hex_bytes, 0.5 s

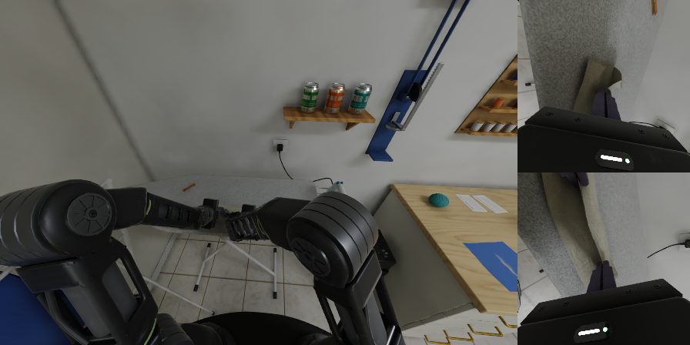R -25 648 470, 15 71 69, 14 -70 70, 2. L -178 649 499, 14 72 68, 15 -70 70, 2. Camera 1560, 0 65 76, 100 0 0

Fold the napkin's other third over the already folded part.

80977E8116F18187F9FFF7F977E8106DE7F6814FE7
